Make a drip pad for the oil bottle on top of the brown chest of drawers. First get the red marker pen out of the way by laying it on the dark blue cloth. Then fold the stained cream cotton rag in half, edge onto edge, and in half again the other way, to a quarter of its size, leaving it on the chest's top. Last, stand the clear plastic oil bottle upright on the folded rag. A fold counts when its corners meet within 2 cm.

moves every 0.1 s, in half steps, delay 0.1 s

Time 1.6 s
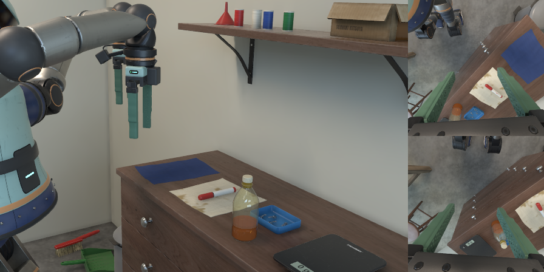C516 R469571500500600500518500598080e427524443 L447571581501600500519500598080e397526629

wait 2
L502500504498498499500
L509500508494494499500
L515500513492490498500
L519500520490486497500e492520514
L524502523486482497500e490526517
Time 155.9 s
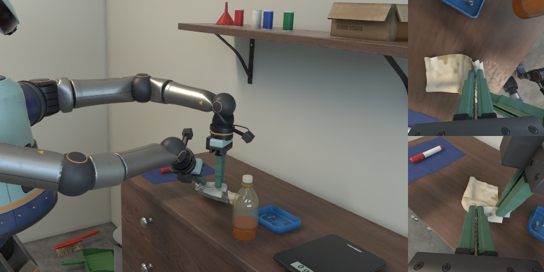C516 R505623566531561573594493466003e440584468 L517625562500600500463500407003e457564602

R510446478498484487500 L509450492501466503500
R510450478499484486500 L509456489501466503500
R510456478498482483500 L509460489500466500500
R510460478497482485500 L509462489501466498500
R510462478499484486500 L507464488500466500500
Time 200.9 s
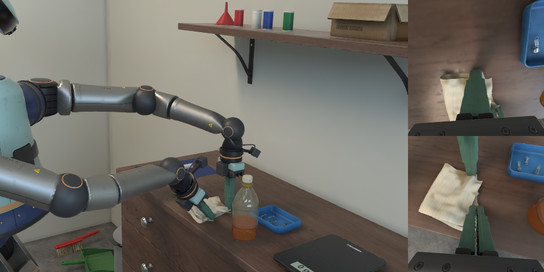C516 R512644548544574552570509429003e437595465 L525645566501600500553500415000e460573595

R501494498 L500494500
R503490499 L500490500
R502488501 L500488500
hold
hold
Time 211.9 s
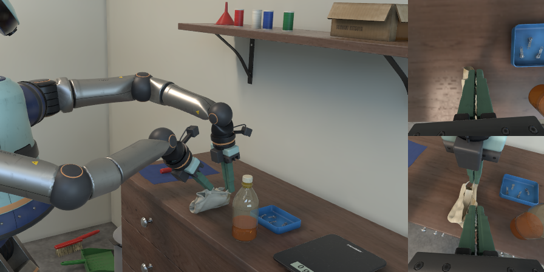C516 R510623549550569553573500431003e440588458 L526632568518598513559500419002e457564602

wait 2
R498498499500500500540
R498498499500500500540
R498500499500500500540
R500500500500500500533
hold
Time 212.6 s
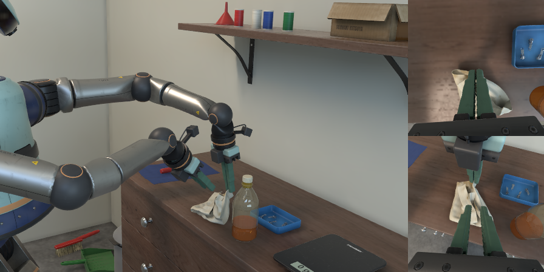C516 R509622549550569553573500431021e441588458 L526633568518597513560500420002e457565602

hold
hold
hold
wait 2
R492492493 L499488502
R476474477499500502500 L493466508502500497500
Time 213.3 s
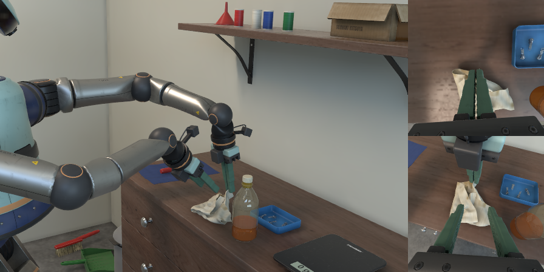C516 R509622549549569553573500431045e441587457 L526633568518597513559500420002e457564602

R468466468501500498500 L490444510
R469476478507502492500 L488432509503498499500
R476490489513502489500 L490428506
R476496493515500486500 L491426504
R475498495515500486500 L488424505
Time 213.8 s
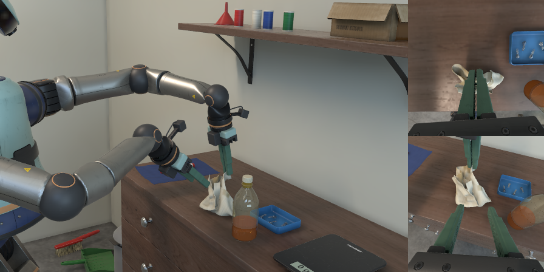C516 R502616543554562556572500431045e439591444 L523616570520597515560500420002e454557606

R474500497515502486500 L488424505
R477502496515502486500 L491426504
R480504495514502487500 L494426503499502502500
R483502497511500488500 L492424502
R484502500511500488500 L492424502500500500500
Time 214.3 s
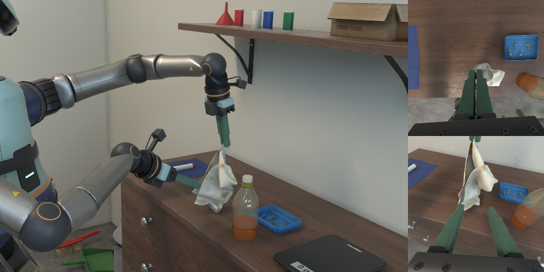C516 R496617542563546563571500429045e433602438 L521595572519597515560500420002e452549606

R487506499511502488500 L492424502
R488506500510502490500 L494430503
R486502504509500492500e471542502 L495440504e493468487
R488500505508498493500e453568522 L496452502
R494502499505500496500e448572531 L497468501
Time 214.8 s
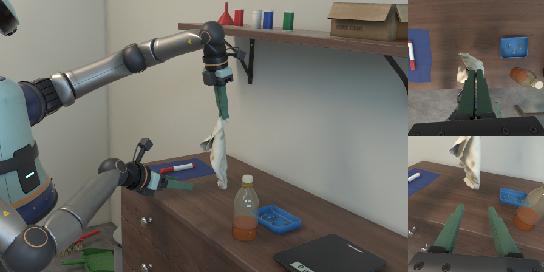C516 R492617542567533566571500429045e424615439 L519576573520597515560500420002e451541602

R500504496e469540519 L498486499
Re490512506
hold
hold
hold
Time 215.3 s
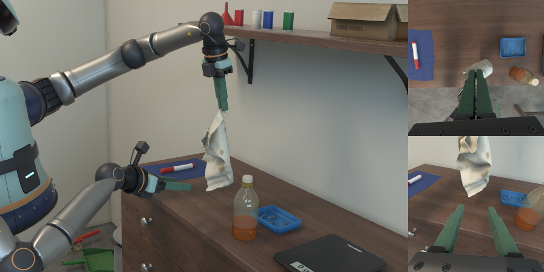C516 R492618541567532567570500429045e420620441 L518573572519597515560500420002e451540602

hold
hold
hold
hold
hold
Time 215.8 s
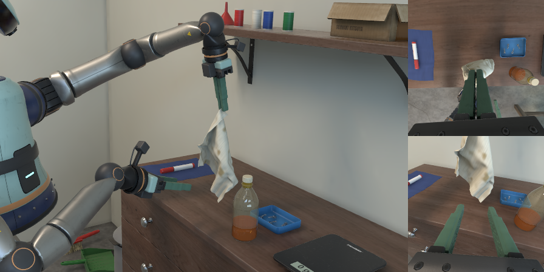C516 R492618542567532567570500429045e420620441 L518573572520597515560500420002e451540602

hold
hold
hold
hold
hold
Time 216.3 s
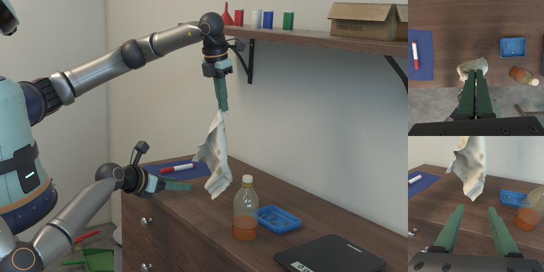C516 R492618542567532567570500429045e420620441 L518573572519597515560500420002e451540602

hold
hold
hold
hold
hold
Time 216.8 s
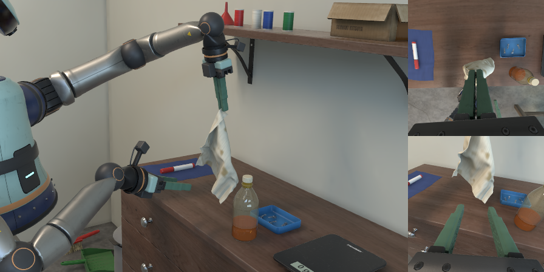C516 R492618542567532567570500429045e420620441 L518573572520597515560500420002e451540602

hold
hold
hold
hold
hold
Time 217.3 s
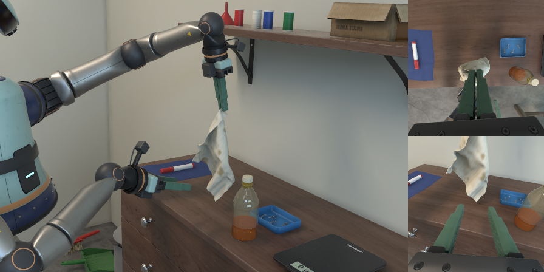C516 R492618542567532567570500429045e420620441 L518573572520597515560500420002e451540602

hold
hold
hold
hold
hold
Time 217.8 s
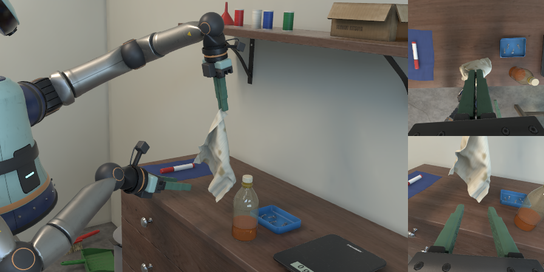C516 R492618542567532567570500429045e420620441 L518573572520597515560500420002e451540602

hold
hold
hold
hold
hold
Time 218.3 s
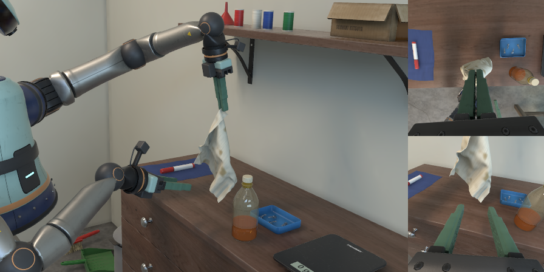C516 R492618542567532567570500429045e420620441 L518573572520597515560500420002e451540602

hold
hold
hold
hold
hold
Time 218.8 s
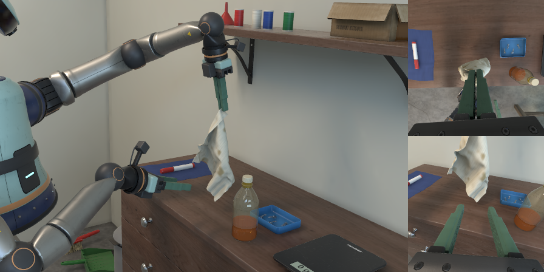C516 R492618542567532567570500429045e420620441 L518573572520597515560500420002e451540602

hold
hold
hold
hold
hold
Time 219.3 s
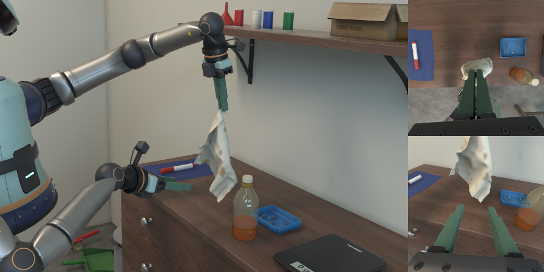C516 R492618542567532567570500429045e420620441 L518573572520597515560500420002e451540602

hold
hold
hold
hold
hold
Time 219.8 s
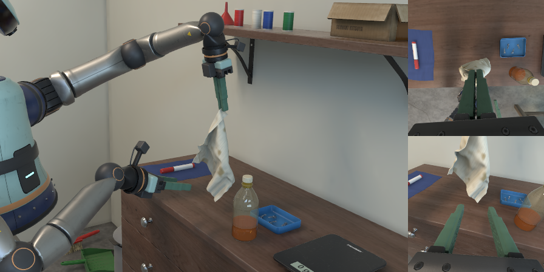C516 R492618542567532567570500429045e420620441 L518573572520597515560500420002e451540602

hold
hold
hold
hold
hold
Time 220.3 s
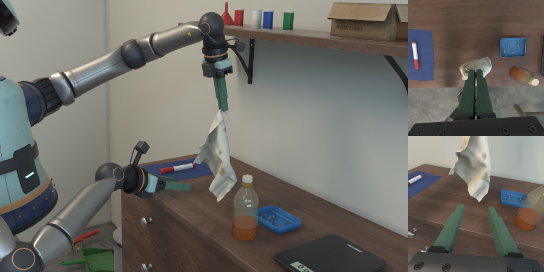C516 R492618542567532567570500429045e420620441 L518573572520597515560500420002e451540602

hold
hold
hold
hold
hold
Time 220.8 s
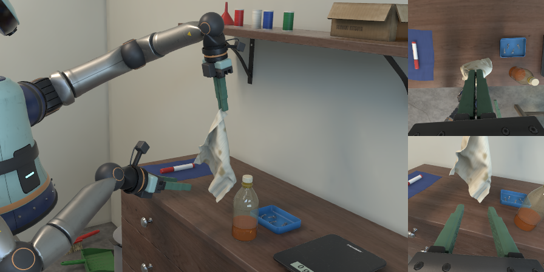C516 R492618542567532567570500429045e420620441 L518573572520597515560500420002e451540602

hold
hold
hold
hold
hold
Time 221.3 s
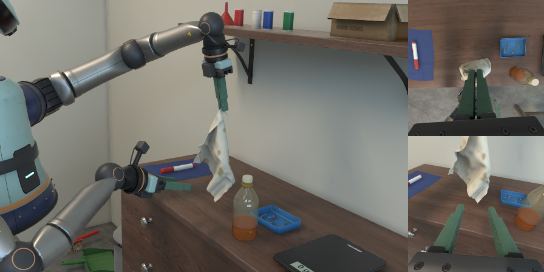C516 R492618542567532567570500429045e420620441 L518573572520597515560500420002e451540602

hold
hold
hold
hold
hold
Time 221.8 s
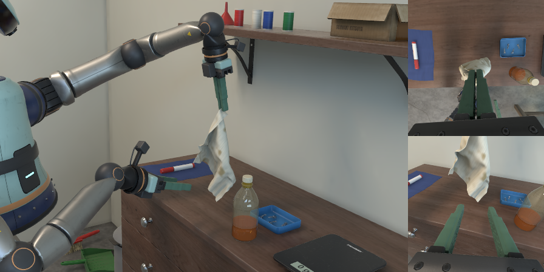C516 R492618542567532567570500429045e420620441 L518573572520597515560500420002e451540602

hold
hold
hold
hold
hold
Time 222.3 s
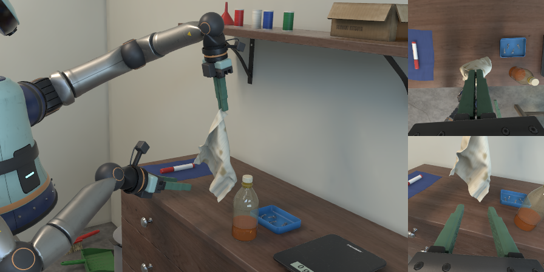C516 R492618542567532567570500429045e420620441 L518573572520597515560500420002e451540602

hold
hold
hold
hold
hold
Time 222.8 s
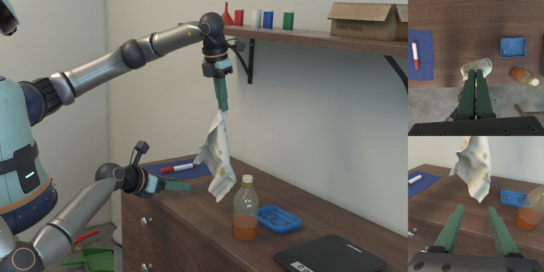C516 R492618542567532567570500429045e420620441 L518573572520597515560500420002e451540602

hold
hold
hold
hold
hold
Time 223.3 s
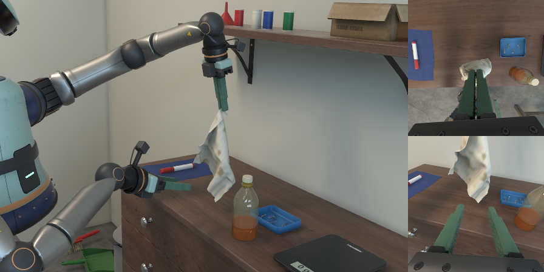C516 R492618542567532567570500429045e420620441 L518573572520597515560500420002e451540602

hold
R495488520504490498495
R493476542505480496500
R494472552505478496500
R495474554505478496500
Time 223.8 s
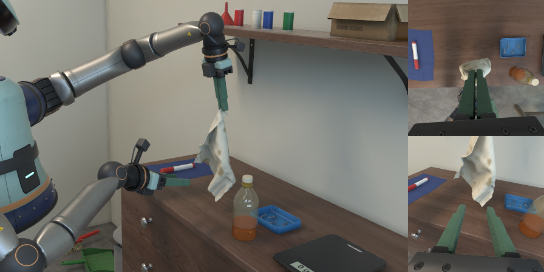C516 R491615546563530572575500434040e422618442 L518573572520597515560501420002e451540602

R496476555505480496500
R499480555504482498500
R502484549504486498500e531462522
R503488539503490499500e524468518
R502492522501494498500
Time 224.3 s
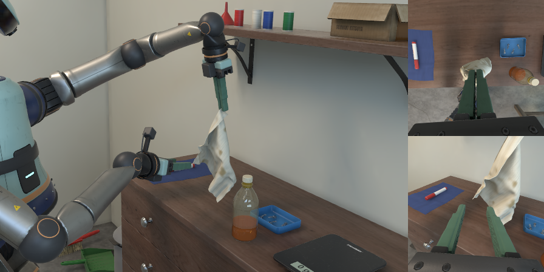C516 R491609562549524584586500449040e432607449 L518573573519597515560501420002e451540602

hold
R500500500500500500500
hold
hold
R510504515500506500500
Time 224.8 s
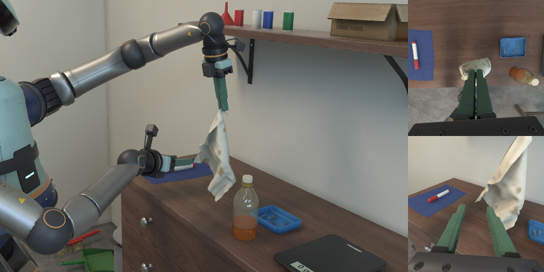C516 R491608564548524584587500451040e432606449 L518573572520597515560500420002e451540602

R521506528499510502500
R524506534499512502500
R525504533500514500500
R525508533500510500500 L500500500
R525508533500506500500
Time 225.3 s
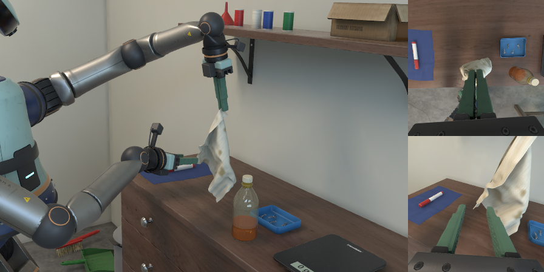C516 R496610571555525580582500443040e431609460 L518573572520597515560501420002e451540602

R525508533
R523508532
R523508529
R518508524
R511504513
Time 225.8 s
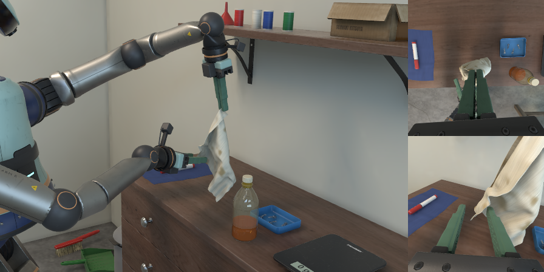C516 R502612580557525579581501441040e431605472 L518573573520597515560501420002e451540602

R503500502500502500500
R500500500
hold
hold
hold
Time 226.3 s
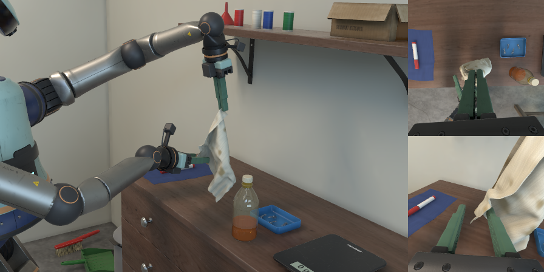C516 R504613581557525578581501441040e431604474 L518573573519597515560500420002e451540602

hold
R500500500500500500460
hold
hold
hold
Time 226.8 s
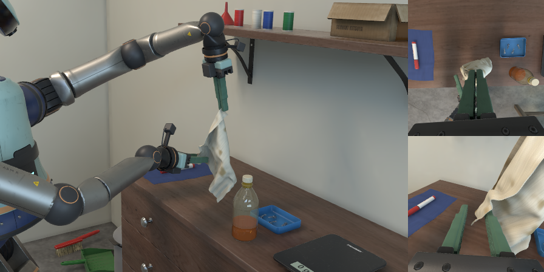C516 R504613581557525578581501441027e431604474 L518573573520597515560500420002e451540602

hold
hold
hold
hold
hold
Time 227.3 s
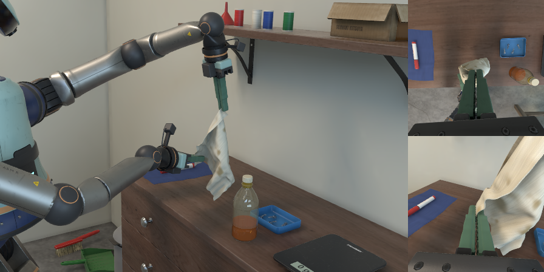C516 R504613581557525578581501441002e431604474 L518573573520597515560500420002e451540602

hold
hold
R494486490493502505500 L515510518502500497500
R488474480486506513500e516478484 L530520533503500495500
R487470474482508515500e524462482 L533524539503500495500
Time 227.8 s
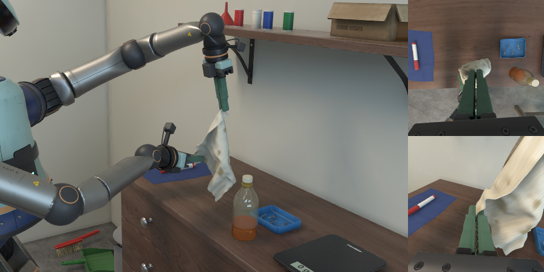C516 R503610580558529576580501440002e433602472 L521575575521596516560500420002e451541602

R489470475481510517500e527448485 L534526538504500493500
R490466476481510517500e528436491 L532530537505500491500
R492464477481508517500e526428494 L530534536505500491500
R497464477481508517500e522422501 L527536534504500493500
R498462478481510517500e516422509 L523540532506500494500
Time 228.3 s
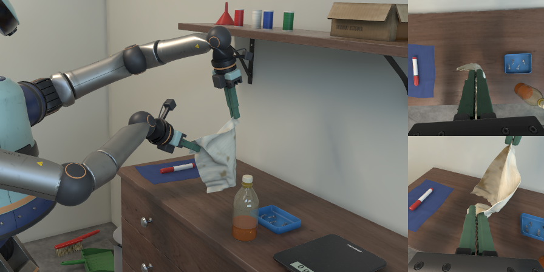C516 R500601573557550565574501433002e440585470 L529583585527594519560500420002e452546605

R501460482479510516500e508428523 L520544530507500492500
R503462486482510515500e501438531 L517544523504500493500
R502466488485508514500e496450528 L514538520503500495500
R501474489490506510500e495456520 L512530516503500495500e501506507
R501486494493504505500 L506516510e499506506
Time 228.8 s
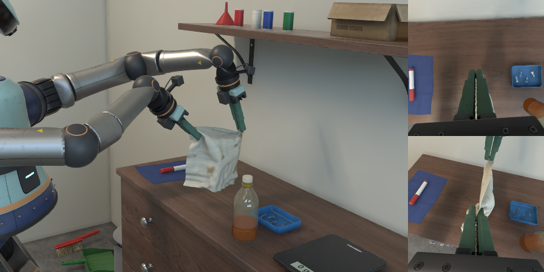C516 R500591569553568551569500427002e440569476 L534594592532592523559500419002e451550609

Le500508504
hold
hold
hold
hold
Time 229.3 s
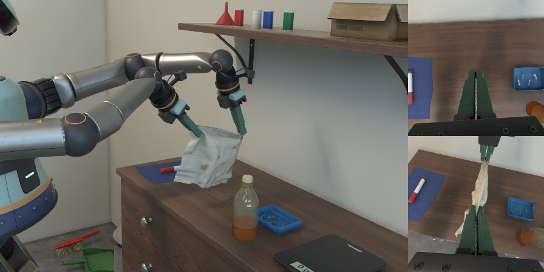C516 R500591568553570548568500426002e440567477 L535595592533591523559499419002e451551609

hold
hold
hold
hold
hold
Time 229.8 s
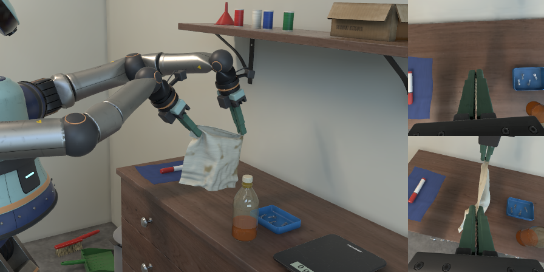C516 R500591568553570548568500426002e440567477 L535595592533591523559499419002e451551609

hold
hold
hold
hold
hold
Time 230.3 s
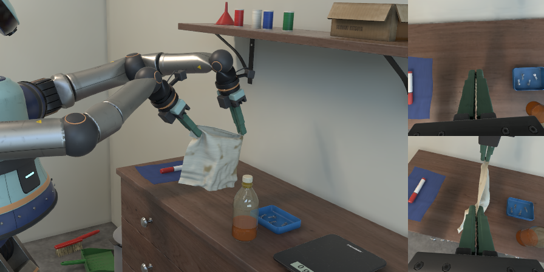C516 R500591568553570548568500426002e440567477 L535595592533591523559499419002e451551609

hold
hold
hold
hold
hold
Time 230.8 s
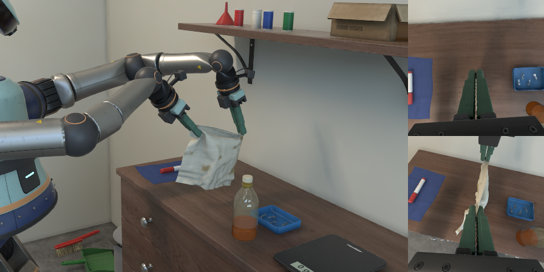C516 R500591568553570548568500426002e440567477 L535595592533591523559499419002e451551609

hold
hold
hold
hold
hold
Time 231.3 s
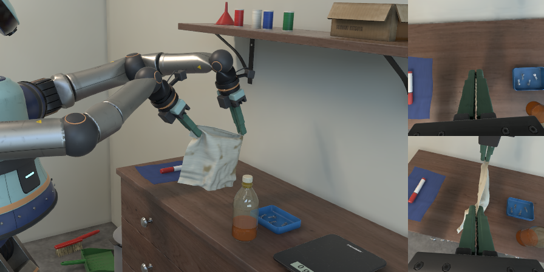C516 R500591568553570548568500426002e440567477 L535595592533591523559499419002e451551609

hold
hold
hold
hold
hold
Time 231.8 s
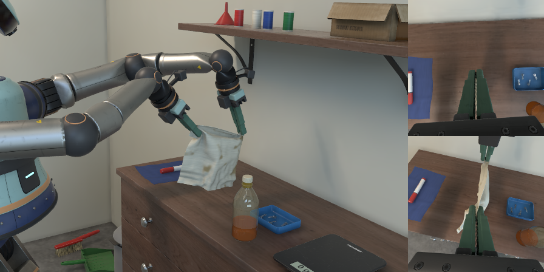C516 R500591568553570548568500426002e440567477 L535595592533591523559499419002e451551609

hold
hold
hold
hold
hold
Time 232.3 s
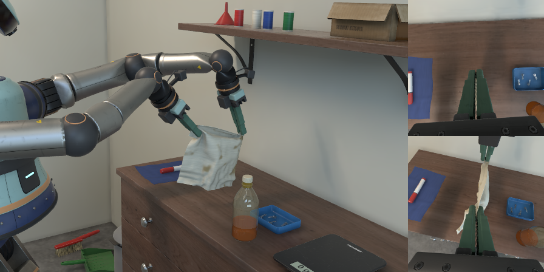C516 R500591568553570548568500426002e440567477 L535595592533591523559499419002e451551609

hold
R488498516506490497500 L486500520
R477496533511482493500 L470500541503498499500
R470496541512478491500 L462500552
R470498541512478491500 L462498552
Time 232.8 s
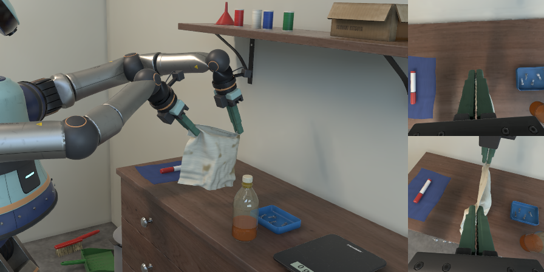C516 R497590573550566556574501432002e440570476 L530595598533591524560500420002e446552616

R470498541512476491500 L462498552
R470498541511476493500 L461498554
R470498541512476491500 L461498554
R474502538512478491500 L464502548
R485518522508482493500 L477520528
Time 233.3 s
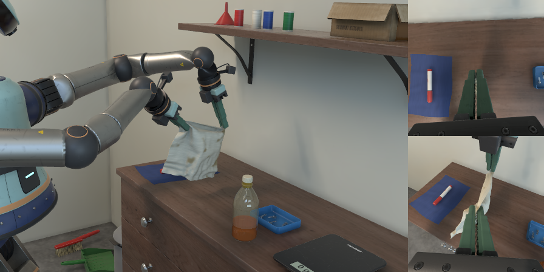C516 R490590584542556572586501449002e440575477 L520595611533591524560500420002e435555627

R497536501506488497500 L496538507
R513548482 L511550488
R519552474500502500500 L520552477503500499500
R522552469496506502500 L523552472504500498500
R523550467495510502500 L526548471502498497500
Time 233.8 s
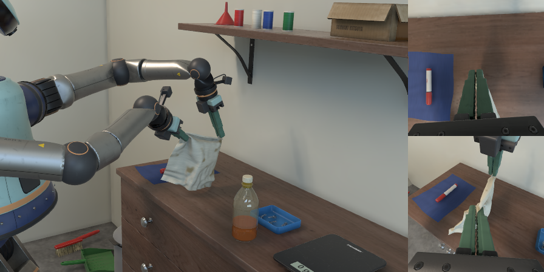C516 R492601582539554575589501454002e440583472 L521606610533591525560501420002e437558626

R524550465494512503500 L527546469502498497500e527500476
R524550465495512504500 L527546469505500496500
R525550464495512504500 L525546468
R525550464494512503500 L525550468502500497500
R524550465494510503500 L527546469503500495500
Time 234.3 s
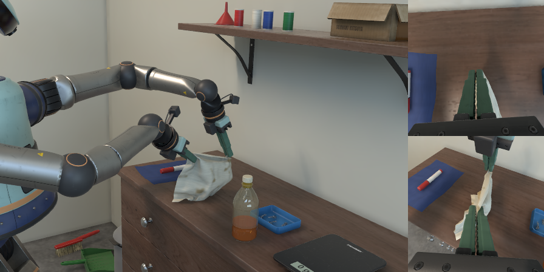C516 R499614573544559567583501444002e439587469 L528619601535590527560501420002e445560619

R525550464495510504500 L528546467503500495500
R526548462495512504500 L529544466502500497500
R525548464495512504500 L528540467
R526548462495510502500 L529540466
R527546460495510502500 L529538466
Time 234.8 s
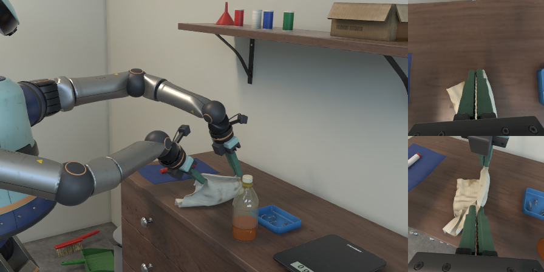C516 R506627563548564559577501436002e439591467 L535631591537588528560500420002e453565609

R529546461495510504500 L530538464
R529546461495510504500 L529538466
R529542461496508502500 L527536465
R526536462497508501500 L526530466
R522526469 L524522470
